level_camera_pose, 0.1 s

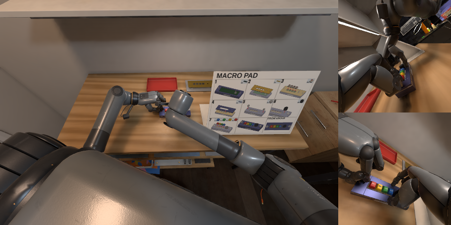R 49 552 396, 1 100 0, 21 -1 98, 18, tips 17 22 123, 26 70 125, 6 44 75, -13 40 67. L -33 547 404, 58 81 10, -80 59 -13, 0, tips 34 -47 86, 23 -41 121, 6 -44 75, -13 -41 67. Head 22 56. Camera 596, 0 83 56, 100 0 0
R512638349501600500521499598018t500500500i500500500m500500500r500500500 L492637351558581510420559487000t500500500i500500500m500500500r500500500 E500500

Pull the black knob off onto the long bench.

R513639349501600500521500598015t501507499i500494499 L492638351558581510420559487000t491502496i502476507
